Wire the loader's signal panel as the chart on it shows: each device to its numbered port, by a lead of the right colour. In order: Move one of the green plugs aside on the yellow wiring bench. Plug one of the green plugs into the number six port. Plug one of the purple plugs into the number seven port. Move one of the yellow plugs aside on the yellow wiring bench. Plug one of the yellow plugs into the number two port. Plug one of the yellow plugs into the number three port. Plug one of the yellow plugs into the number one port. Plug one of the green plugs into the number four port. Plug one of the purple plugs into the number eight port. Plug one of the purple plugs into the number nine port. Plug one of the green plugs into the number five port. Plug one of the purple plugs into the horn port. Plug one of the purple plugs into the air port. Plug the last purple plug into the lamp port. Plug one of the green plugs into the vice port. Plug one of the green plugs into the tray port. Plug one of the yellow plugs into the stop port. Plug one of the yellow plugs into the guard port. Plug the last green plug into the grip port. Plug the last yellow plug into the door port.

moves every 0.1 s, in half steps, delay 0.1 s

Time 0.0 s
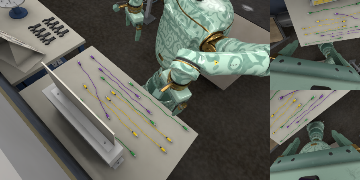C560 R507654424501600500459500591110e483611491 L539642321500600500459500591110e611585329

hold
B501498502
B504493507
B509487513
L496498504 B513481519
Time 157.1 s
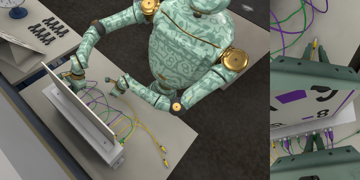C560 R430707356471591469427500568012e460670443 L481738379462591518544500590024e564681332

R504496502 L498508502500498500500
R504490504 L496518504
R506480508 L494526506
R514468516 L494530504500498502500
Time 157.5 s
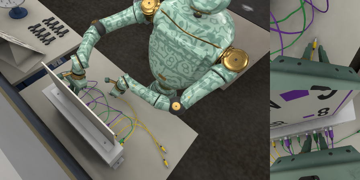C560 R431706356471591469427500568024e459670443 L480740379462591518543500590024e564682334

R526462528500498500500 L496528502
R540472542500492500500 L500520502
R550486552500482498500 L502510502500500500476
R556496558500466498500 L500504500
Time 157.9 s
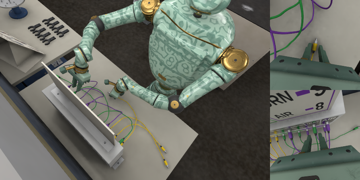C560 R437700362472591468425500566024e458667450 L479746380462591518543500591024e564684337

R558502560500452498500 L500498500
R556504556502444498500 L500486500
R550506550502442498500 L502470502
R548510546500440498500e514494562 L508456506500498500500
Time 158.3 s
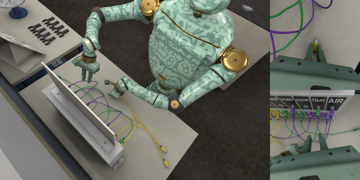C560 R448699375483591461408500539024e458665467 L479746380462591518543500591013e564684337

R546514544500440498500 L516446512500494500500
R540526538500450498500 L530460516500480500500
R530536530500462498500 L542480510500466500500e514502484
R520538518500476498500 L550486490500454500500
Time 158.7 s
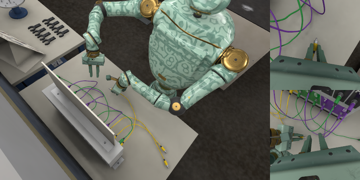C560 R458703384500591458400500498024e461663479 L483736382460590515536500593013e565682333

R508530506 L554478466500446498500
R502518500502498500500 L562462450500442498500
R500506500 L564442440500440498500
L554420438498440498500
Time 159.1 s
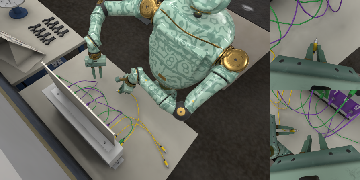C560 R460710386506591458401500487024e463665481 L495731377457590500498499600013e571684326

L536406440498440498500
R500500502 L508406442498440498500
L482416444498440498500
L460434440498444498500
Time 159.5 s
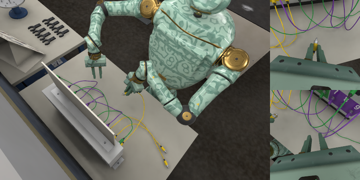C560 R460710386506591459401500487024e463665481 L503712364461590482455499590013e571676320

L446452436498454500500
L440472436500470500500
L438486434500484500500
L438496434
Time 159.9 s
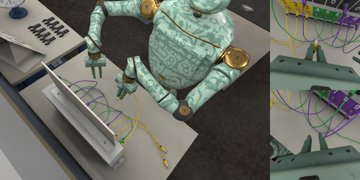C560 R460710386506591459401500487024e463665481 L492701350471591470428500570013e563665321

L440502434
L442512438
L450520446
L460524458
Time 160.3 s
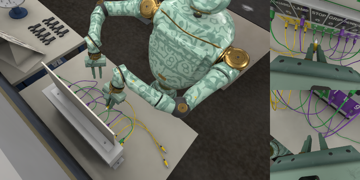C560 R460710386505591459401500487024e463665481 L479702336473591469426501567013e560664324

L472524468
L484516482
L494506492
hold
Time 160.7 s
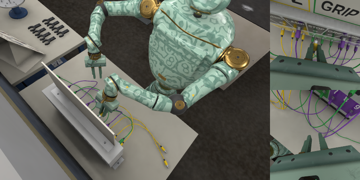C560 R460710386506591459401500487024e463665481 L472707329472591469426500568013e558664327

hold
hold
hold
L500500494500500502500
L502500486
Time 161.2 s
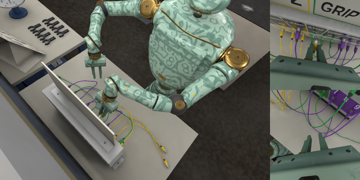C560 R460710386506591459401500487024e463665481 L472707328471591469427500568013e558664327

L500500482498502502500
L496498480
L494498484
L492498488
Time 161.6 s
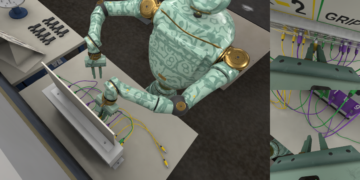C560 R460710386506591459401500487024e463665481 L471707324470590468427500568013e559664326

L488498486
L482498482
L482500480
L482500480
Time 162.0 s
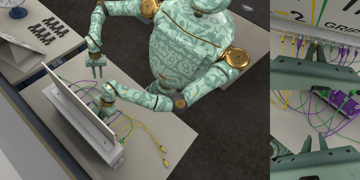C560 R460709387505591458401500487024e463665481 L470707322471591469427500568013e557662327

hold
L488500486
L494500492
L500500498
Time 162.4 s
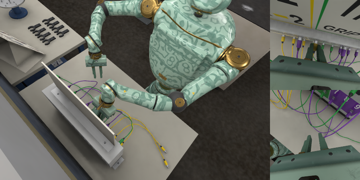C560 R461709387505591458401500487024e463665481 L469707322472591470427500568013e556661328

L502500500
hold
hold
L500500500498500500512
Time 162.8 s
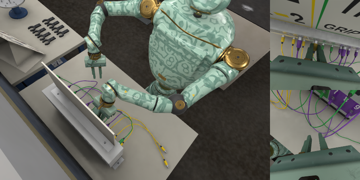C560 R460710386506591459401500487024e463665481 L469707322470590469427500568013e557663327

hold
hold
hold
L502496502
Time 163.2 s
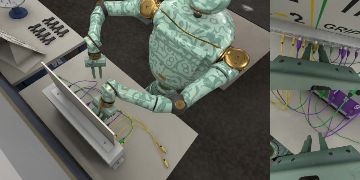C560 R460710386506591459401500487024e463665481 L469707322470590468427500568025e557663327

L504488504
L506478506
L516468516
L528462526502498500500
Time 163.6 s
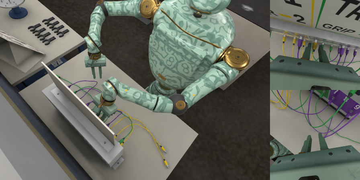C560 R460710386506591459401500487024e463665481 L471704323470590468427500568025e558662326

L546472528502494500500
L566488522500490500500e532508464
L588498502500480498500
L600500478500472498500
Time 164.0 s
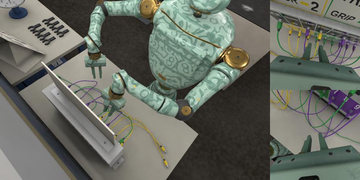C560 R460710386506591458401500487024e463665481 L482699328471590466423499564025e563663320

L604502460500468498500
L602504450502466498500
L600502446502464496500
L598502444500462496500
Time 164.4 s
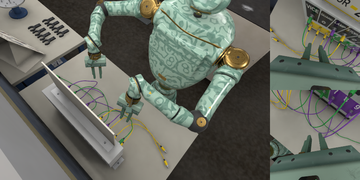C560 R460710386506591458401500487024e463665481 L504699319480590461410499544025e576664308

L598502444500464498500
L598502444500464498500e574480460
L598500444502464498500e574482466
L598500446502464498500
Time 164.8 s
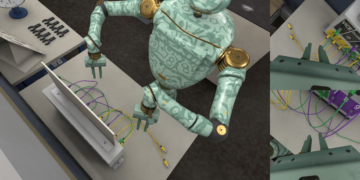C560 R460710386506591458401500487024e463665481 L525700307491590457402499519025e592659299

L598502446500464498500
L598502444500464498500e580460478
L598500444500464498500
L596500446502466498500
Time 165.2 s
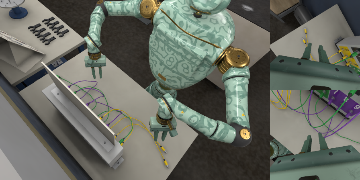C560 R460710386506591458401500487024e463665481 L546700295502590457400499493025e610653293

L598502446502464498500
L598502446500464498500
L598502446500466498500
L596508446500466500500
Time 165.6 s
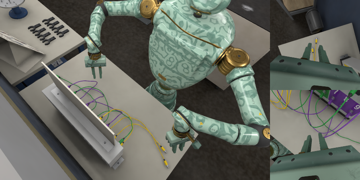C560 R460710386506591459401500487024e463665481 L567700283514590459405500468025e628649292

L594522446500466500500
L592536450500466498500
L576548458500472498500
L554554470500482500500
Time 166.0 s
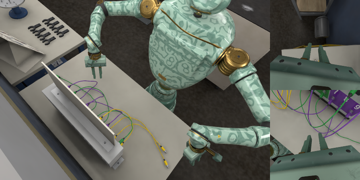C560 R460710386506591459401500487024e463665481 L587706272524591465417500445025e645648296

L530546484498490500500
L512532494
L502516500
L500504502500500500500
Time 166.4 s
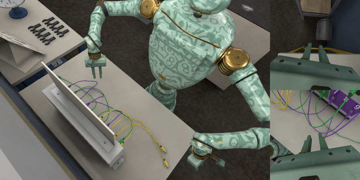C560 R460710386506591459401500487024e463665481 L593716269526590466420500439025e649650298

L500500502
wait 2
B500498500
B500490500
B500479500
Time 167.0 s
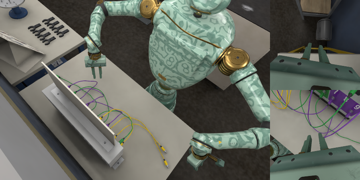C560 R460710386505591459401500487024e463665481 L592716269526590466421500439025e648651298

B500469500
B499460500
B499454500
B500452500
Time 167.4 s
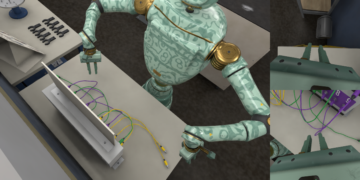C560 R451710395505591459401500487024e453665490 L583716278526590466421500439025e639651307

B500452500
B499454500
B499460500
B500468500
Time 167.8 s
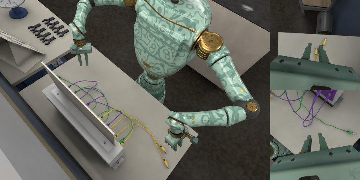C560 R435710410506591459401500487024e438665504 L568716293526590466420500439025e624651321

B500477499
B500489500
hold
hold
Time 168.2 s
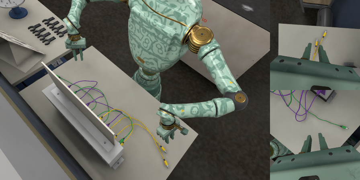C560 R428710417506591458401501487024e431665511 L560715300526590466420500439025e617651328

hold
hold
hold
hold
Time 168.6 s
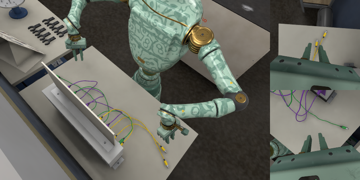C560 R428710417506591459401500487024e431665511 L561716300526590466421500439025e617651328

hold
hold
hold
R494502500500508500500 L498514498
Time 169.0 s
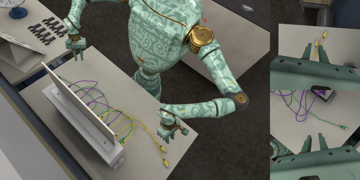C560 R428710417506591459401500487024e431665511 L561716299526590466421500439025e617651328

R488506498500518500500 L496532494
R478512494500534500500 L490558488
R468516492500548500500 L486576484
R464520492500556502500 L490578486
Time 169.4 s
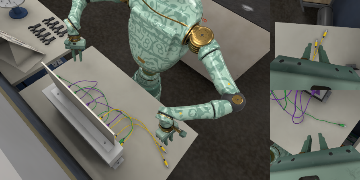C560 R426711416500591458400500502024e431665511 L560723298526590466421500439025e614654328

R462520492500558502500 L492566490
R462520494500558502500 L496542496
R460520492500558502500 L500522500
R460520492498558502500 L500508502500500502500
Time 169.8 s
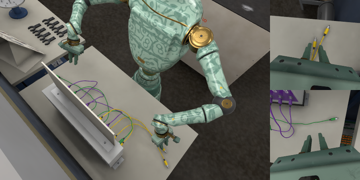C560 R417716414482591463410500543024e431669507 L558737296527590466421501439025e609660328

R462520492498558502500
R462520494500558500500 L500498500
R462520492500560500500
R462520492500560502500
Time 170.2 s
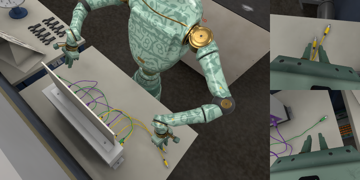C560 R408721413468591473437501578024e432675499 L558738296526591466421500439025e609661328

R462520492502558502500
R462520492500558502500
R462520492500558502500
R462520494500558502500
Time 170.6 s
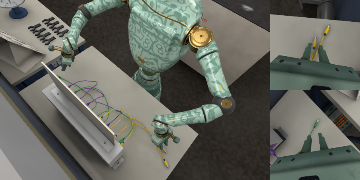C560 R400726411459591491478500598024e433680487 L558738296526591466421500439025e609661328

R462520494500558502500
R464522492500556502500
R466526492500552500500
R476532494500538500500
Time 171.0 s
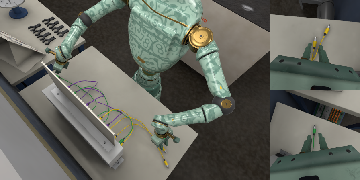C560 R391731409459591509521500598024e435682473 L558738296526591466421500439025e609661328

R486534498500522502500
R496528500500510502500
R500516502
R500508500
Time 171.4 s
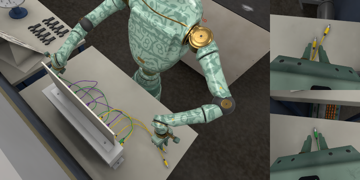C560 R387737408461590518541499591024e437683465 L558738296526591466421500439025e609661328

R500502500
hold
hold
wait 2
R500500502
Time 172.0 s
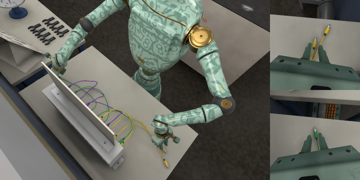C560 R387738408461590518541500591024e437683465 L558738296526591466421500439025e609661328

R498500502
hold
R500498500
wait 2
L502504500500500500495
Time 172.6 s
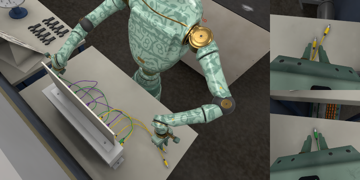C560 R387739408461590518541500591024e437683465 L558738296526591466421500439025e609661328

L504510498
L506518494500498500500
L508524492500496500500
L506528494
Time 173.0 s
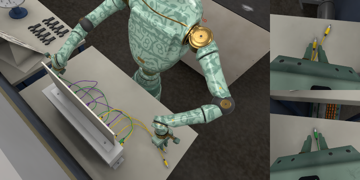C560 R387738408461590518541500591024e437683465 L559741295526591467421500439020e609662328

L504528496
L504520498
L502512500500500500480
hold
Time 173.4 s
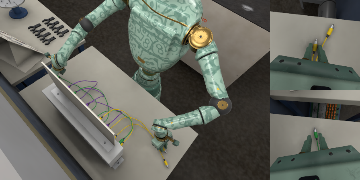C560 R387739408461590518541500591024e437683465 L560746294527591467422500438020e608664329

hold
hold
L500498500
L500486500
L502470502
